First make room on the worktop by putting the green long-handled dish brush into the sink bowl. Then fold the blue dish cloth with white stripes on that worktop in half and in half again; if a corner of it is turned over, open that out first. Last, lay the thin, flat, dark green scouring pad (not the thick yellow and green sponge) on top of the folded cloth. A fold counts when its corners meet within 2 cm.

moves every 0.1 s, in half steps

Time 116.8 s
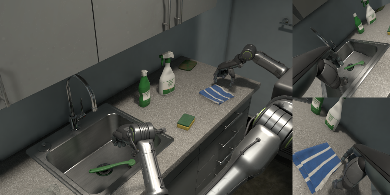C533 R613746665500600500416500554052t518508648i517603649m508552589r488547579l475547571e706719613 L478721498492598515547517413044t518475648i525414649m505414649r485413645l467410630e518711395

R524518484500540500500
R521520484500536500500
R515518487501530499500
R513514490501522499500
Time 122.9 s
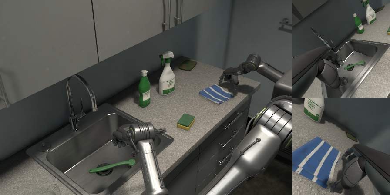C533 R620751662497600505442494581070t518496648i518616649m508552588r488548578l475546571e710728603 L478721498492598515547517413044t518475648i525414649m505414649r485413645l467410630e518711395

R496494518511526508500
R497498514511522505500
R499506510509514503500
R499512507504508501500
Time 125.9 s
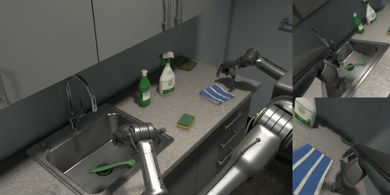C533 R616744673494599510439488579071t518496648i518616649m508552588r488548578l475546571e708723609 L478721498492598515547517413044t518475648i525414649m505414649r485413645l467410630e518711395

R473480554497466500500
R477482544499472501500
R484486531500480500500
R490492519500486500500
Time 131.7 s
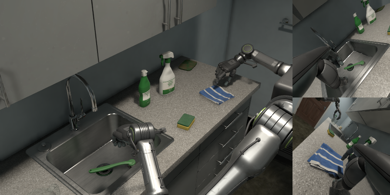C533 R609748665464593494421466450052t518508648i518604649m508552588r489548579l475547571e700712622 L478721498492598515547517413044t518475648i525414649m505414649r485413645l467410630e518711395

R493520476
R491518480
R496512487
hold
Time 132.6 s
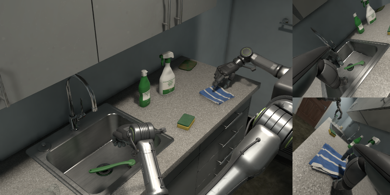C533 R607751662464593494421466449053t517507648i518604649m508552588r489548579l475547571e699715619 L478721498492598515547517413044t518475648i525414649m505414649r485413645l467410630e518711395

R487498485
R488494483
R490490485
R490484485
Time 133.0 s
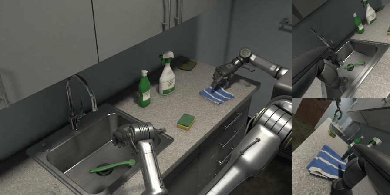C533 R605751659464593494421466449053t518507648i518604649m508552588r489548579l475547571e699716618 L478722498492599515547517413044t518475648i525414649m505414649r485413645l467410630e518711395

R491480486
R491480486
R490480487
R491480489
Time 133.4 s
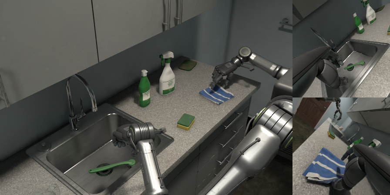C533 R603748657464593494421466449053t518507648i518604649m508552588r489548579l475547571e699716618 L478721498492598515547517413044t518475648i525414649m505414649r485413645l467410630e518711395

R493482490
R496488493
hold
R500496497
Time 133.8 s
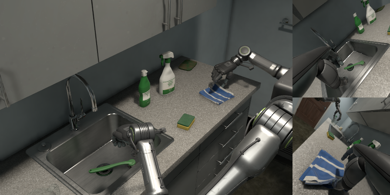C533 R602746656464593494421466449053t518507648i518604649m508552588r489548579l475547571e699716618 L478721498492598515547517413044t518475648i525414649m505414649r485413645l467410630e518711395

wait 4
R503500500
R501500501
hold
hold
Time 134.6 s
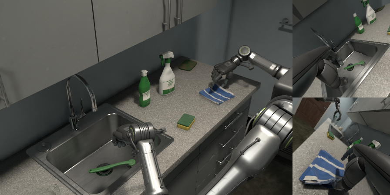C533 R602746656464593494421466449053t518507648i518604649m508552588r489548579l475547571e698716619 L478721498492598515547517413044t518475648i525414649m505414649r485413645l467410630e518711395

hold
R507498504
R513500507
R516500512
R514502511
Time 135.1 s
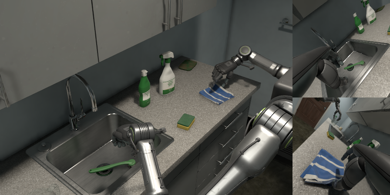C533 R603746657464593494421466449053t518507648i518604649m508552588r489548579l475547571e699715619 L478721498492598515547517413044t518475648i525414649m505414649r485413645l467410630e518711395

R510500507
hold
hold
hold
R507498513
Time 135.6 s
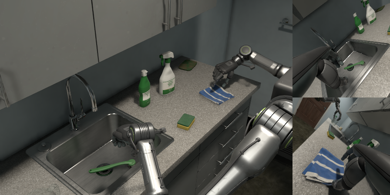C533 R604746659464593494421466449053t518507648i518604649m508552588r489548579l475547571e699715619 L478721498492598515547517413044t518475648i525414649m505414649r485413645l467410630e518711395

R513496529
R516496544
R516498552500502500500
R515502562500504500500
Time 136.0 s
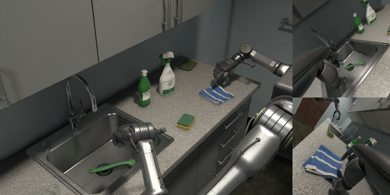C533 R606746664464593494421466449053t518507648i518604649m508552588r489548579l475547571e698712622 L478721498492598515547517413044t518475648i525414649m505414649r485413645l467410630e518711395

R515504570499504501500
R514506578500506503500
R514506580500506503500
R513506579500508503500
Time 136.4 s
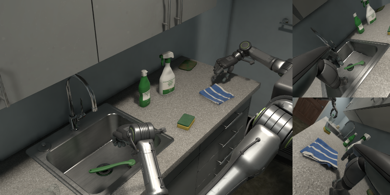C533 R608747677462592493420464452053t518507648i518604649m508552588r489548579l475547571e691706627 L478721498492598515547517413044t518475648i525414649m505414649r485413645l467410630e518711395

R511504575
R510504559500506500500
R506502542
R506500523
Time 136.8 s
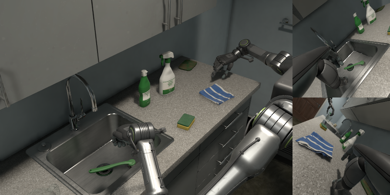C533 R610748690460592494419462455053t518507648i518604649m508552588r489548579l475547571e680697633 L478721498492598515547517413044t518475648i525414649m505414649r485413645l467410630e518711394

hold
hold
hold
hold
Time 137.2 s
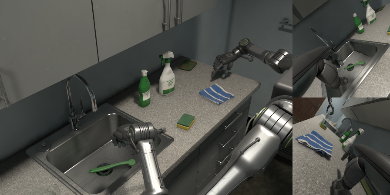C533 R611749692461592494419463456053t518507648i518604649m508552588r489548579l475547571e679696634 L478721498492598515547517413044t518475648i525414649m505414649r485413645l467410630e518711394

hold
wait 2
R500496494
hold
hold
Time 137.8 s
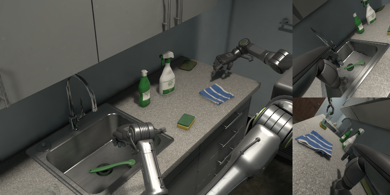C533 R611748692461592495419463455053t518507648i518604649m508552588r489548579l475547571e679696634 L478721498492598515547517413044t518475648i525414649m505414649r485413645l467410630e518711394

hold
R494500480
R485502463501498499500
R476506444501494499500
R471504435501494499500
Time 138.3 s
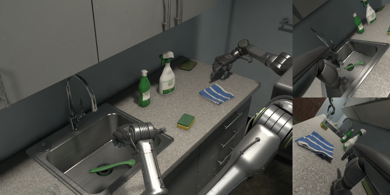C533 R609749688462592495419464455053t518507648i518604649m508552588r489548579l475547571e683701631 L478721498492599515547517413044t518475648i525414649m505414649r485413645l467410630e518711394

R468506433501494499500
R469506434501494499500
R473506438501494499500
R478504445500494500500
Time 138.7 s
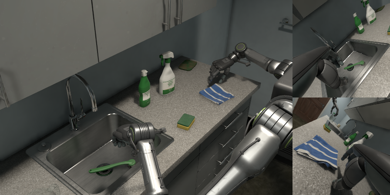C533 R603751676464593494420466451053t518507648i518604649m508552588r489548579l475547571e686709626 L478721498492599515547517413044t518475648i525414649m505414649r485413645l467410630e518711394

R485502458
R491500466
R492500470
R494498472
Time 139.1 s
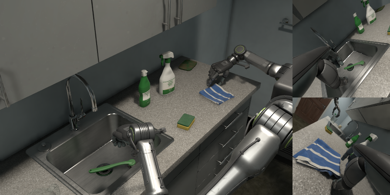C533 R600751669464593494421466450053t518508648i518604649m508552588r489548579l475547571e688712623 L478721498492598515547517413044t518475648i525414649m505414649r485413645l467410630e518711394

R495498473
R497498472500500500500
R495494473
R497490475
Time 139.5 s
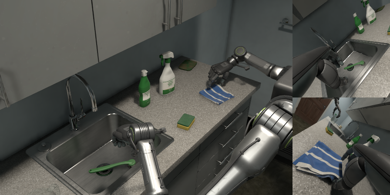C533 R599751664464593494421466450053t518508648i518604649m508552588r489548579l475547571e690715621 L478721498492598515547517413044t518475648i525414649m505414649r485413645l467410630e518711394

R497484477
R497482480
R497480483
R497478483
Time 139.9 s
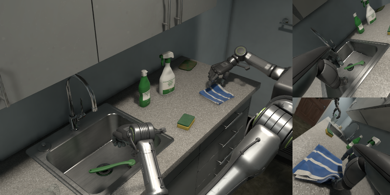C533 R598748661464593494421466449053t518508648i518604649m508552588r489548579l475547571e692715620 L478721498492598515547517413044t518475648i525414649m505414649r485413645l467410630e518711394

R498480484
R498482484
R500488489
hold
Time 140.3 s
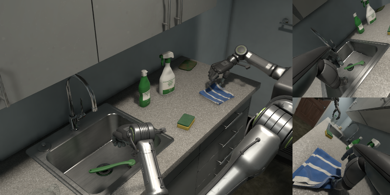C533 R598746659464593494421466449053t518508648i518604649m508552588r489548579l475547571e693716620 L478721498492598515547517413044t518475648i525414649m505414649r485413645l467410630e518711395

hold
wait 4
R503498500
hold
hold
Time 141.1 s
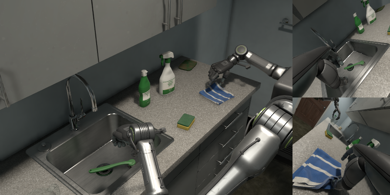C533 R598745659464593494421466450053t518508648i518604649m508552588r489548579l475547571e693715620 L478721498492598515547517413044t518475648i525414649m505414649r485413645l467410630e518711395

R500500506
R499500513
R499500518
R498500520
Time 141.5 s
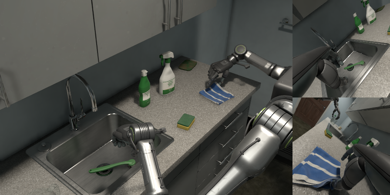C533 R597746661464593494421466450053t518508648i518604649m508552588r489548579l475547571e692715621 L478721498492598515547517413044t518475648i525414649m505414649r485413645l467410630e518711394

R498500520
R498500520
R502502521
R502500524
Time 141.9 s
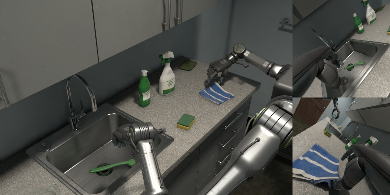C533 R597746665464593493421466450053t518508648i518604649m508552588r489548579l475547571e689713622 L478721498492598515547517413044t518475648i525414649m505414649r485413645l467410630e518711394

R503498528
R505498530
R508500530
R509498531
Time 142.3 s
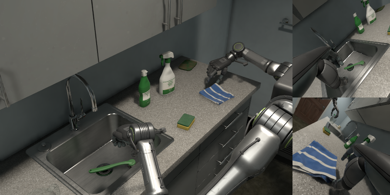C533 R597747671464593493421466450053t518508648i518604649m508552588r489548579l475547571e686710625 L478721498492598515547517413044t518475648i525414649m505414649r485413645l467410630e518711394

R513498538500504500500
R516494549500508503500
R521494559500512503500
R525494566500514503500
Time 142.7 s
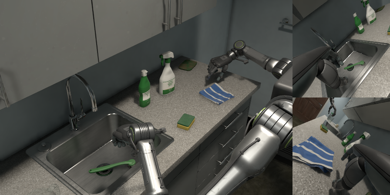C533 R600746678462593494419464453053t518508648i518604649m508552588r489548579l475547571e684706628 L478721498492598515547517413044t518475648i525414649m505414649r485413645l467410630e518711394

R528494569500514503500
R528494566500514503500
R522494555499512501500
R518494539500508500500
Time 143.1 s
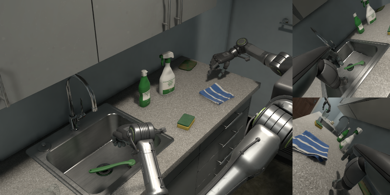C533 R604746691460592496416462461053t518508648i518604649m508552588r489548579l475547571e680699632 L478721498492598515547517413044t518475648i525414649m505414649r485413645l467410630e518711394

R510496521
hold
hold
hold
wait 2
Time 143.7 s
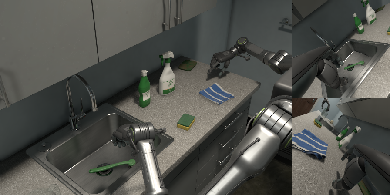C533 R605746694461592497416463461053t518508648i518604649m508552588r489548579l475547571e679697633 L478721498492598515547517413044t518475648i525414649m505414649r485413645l467410630e518711394

R500502480501498499500
R498506462501492499500
R495512442501488499500
R493514435501484499500
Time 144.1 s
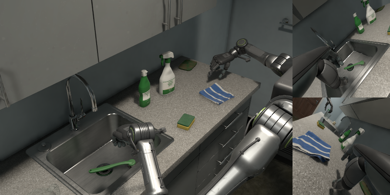C533 R605747687462592496417464457053t518508648i518604649m508552588r489548579l475547571e682701631 L478721498492599515547517413044t518475648i525414649m505414649r485413645l467410630e518711394

R493516432501484496500
R493514435501484496500
R490510441
R489506451500494500500
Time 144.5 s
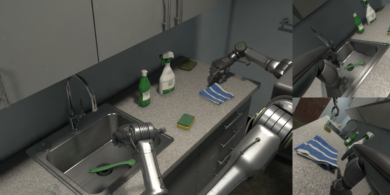C533 R603750676464593494420467450053t518508648i518604649m508552588r489548579l475547571e685707627 L478721498492599515547517413044t518475648i525414649m505414649r485413645l467410630e518711394

R489504462
R491502469
R494500480
hold
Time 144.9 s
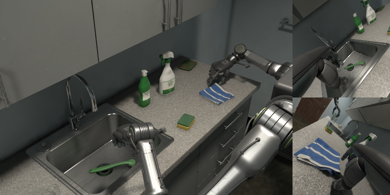C533 R601751671464593494421466449053t518508648i518604649m508552588r489548579l475547571e687711624 L478721498492598515547517413044t518475648i525414649m505414649r485413645l467410630e518711394

hold
hold
R501482493
R503466486
R501462473
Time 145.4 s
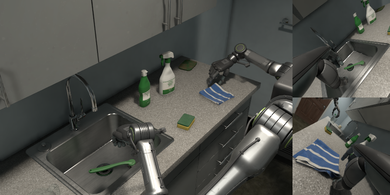C533 R601748671464593494421466449053t518508648i518604649m508552588r489548579l475547571e689710624 L478721498492599515547517413044t518475648i525414649m505414649r485413645l467410630e518711394

R498468462
R493482452
R491492449
R489504456
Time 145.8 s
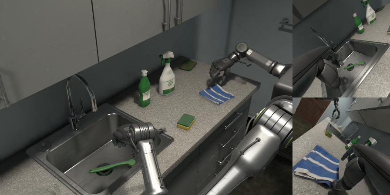C533 R600744663464593494421467449053t518508648i518604649m508552588r489548579l475547571e693713622 L478721498492598515547517413044t518475648i525414649m505414649r485413645l467410630e518711394

R491512466
R495518482
R497524492
R499524499
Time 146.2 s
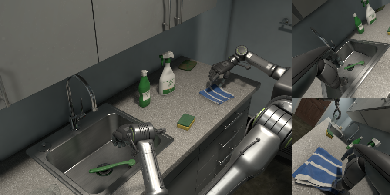C533 R599748659464593494421466449053t518508648i518604649m508552588r489548579l475547571e693716620 L478721498492598515547517413044t518475648i525414649m505414649r485413645l467410630e518711395

R499522501
R500514500
hold
R501500499
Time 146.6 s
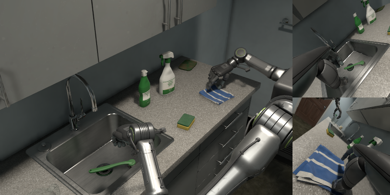C533 R598751659464593494421466449052t518508648i518604649m508552588r489548579l475547571e692717619 L478721498492598515547517413044t518475648i525414649m505414649r485413645l467410630e518711395

hold
hold
R501484499
R500468500
R502456507499502501500
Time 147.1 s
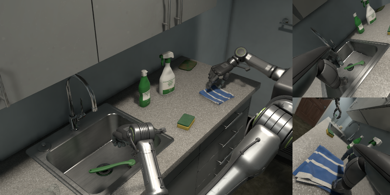C533 R598750659464593494421466449052t518508648i518604649m508552588r489548579l475547571e692716619 L478722498492598515547517413044t518475648i525414649m505414649r485413645l467410630e518711395

R502454518500506500500
R504466540500514500500
R502476561501520501500
R504486573500524500500
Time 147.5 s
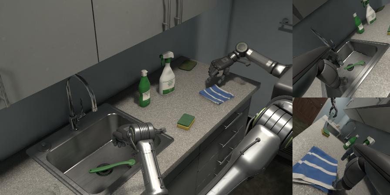C533 R598742666464593496417466455052t518508648i518604649m508552588r489548579l475547571e693712623 L478721498492598515547517413044t518475648i525414649m505414649r485413645l467410630e518711394

R503488578500524500500
R501490576500524500500
R501490574501524501500
R502492558503520500500
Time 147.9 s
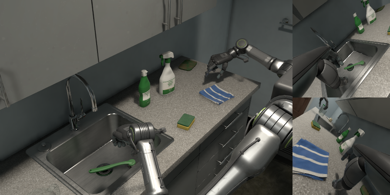C533 R598741680463593501412466468052t518508648i518604649m508552588r489548579l475547571e690707626 L478721498492598515547517413044t518475648i525414649m505414649r485413645l467410630e518711394

R502494541503514500500
R503496520
R503496508501504501500
hold
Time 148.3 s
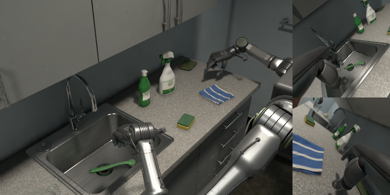C533 R599740686464593504410466473052t518508648i518604649m508552588r489548579l475547571e689706627 L478721498492598515547517413044t518475648i525414649m505414649r485413645l467410630e518711394

hold
hold
hold
Rt500498501i500503501m499500505r500499501
Rt500492501i502510501m498503524r500497514l501498506
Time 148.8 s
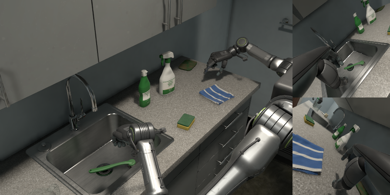C533 R599740686463593504410466473055t518506648i518606650m507552591r489548580l475547571e690706627 L478721498492598515547517413044t518475648i525414649m505414649r485413645l467410630e518711394

Rt500485500i505516500m497528550r498509544l501500530
Rt500483498i506515498m498556552r494551563l496527554
Rt500487498i503510498m499567535r495579549l490568547
Ri502504499r499567521l491573521
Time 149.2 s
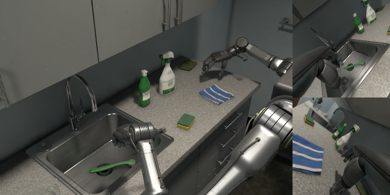C533 R599740686463593504410466473104t518489647i524620650m505602648r484590644l471571626e690706627 L478721498492598515547517413044t518475648i525414649m505414649r485413645l467410630e518711394

Rm500523501r502528501l496546499
Rr502510498l500519493
R501498499r500504499
R499500501499506499500l500505498
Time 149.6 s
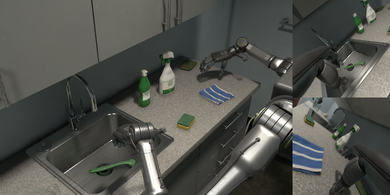C533 R599740686463593504410466473114t518487647i525624648m505625649r485625645l467622623e690706627 L478721498492598515547517413044t518475648i525414649m505414649r485413645l467410630e518711394

R493500507497512497500l500501500
R488500516496522496500l500501500
R483498523496530493500
R482498527494536492500
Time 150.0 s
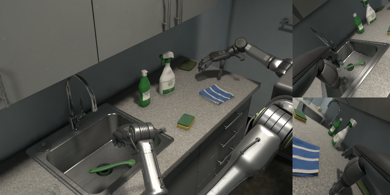C533 R596741689467594506406468487114t518487647i525624648m505625649r485625644l467622623e689706627 L478721498492598515547517413044t518475648i525414649m505414649r485413645l467410630e518711394

R479498530494540492500
R478498532493540493500
R477500533493542493500
R477500533494542492500
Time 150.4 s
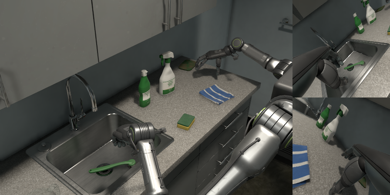C533 R593741695473596508404472509114t518487647i525624648m505625649r485625644l467622623e685707627 L478721498492598515547517413044t518475648i525414649m505414649r485413645l467410630e518711394

R477500533494542492500
R478500534494540492500
R478500534494540492500
R478500534494542492500
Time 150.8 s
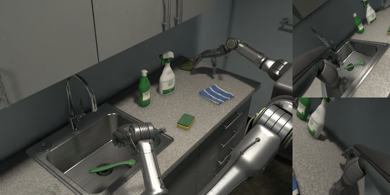C533 R589742702481598509409479537114t518487647i525624648m505625649r485625644l467622623e679707627 L478721498492598515547517413044t518475648i525414649m505414649r485413645l467410630e518711394

R479500533494542492500
R478500532494542492500
R478502532493542490500
R477502533493542490500
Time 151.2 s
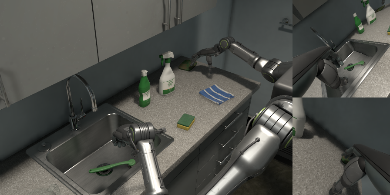C533 R585743708489599508421486560114t518487647i525624648m505625649r485625644l467622623e670706627 L478721498492598515547517413044t518475648i525414649m505414649r485413645l467410630e518711394

R478506534493540490500
R475512543494540492500
R473520549496540493500
R473522549497536494500
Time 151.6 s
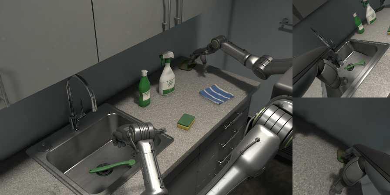C533 R580746716495600505438493578114t518487647i525624648m505625649r485625644l467622623e656701628 L478721498492598515547517413044t518475648i525414649m505414649r485413645l467410630e518711394

R477522541497532494500
R485516530499522496500
R492510517500514497500
R499504507
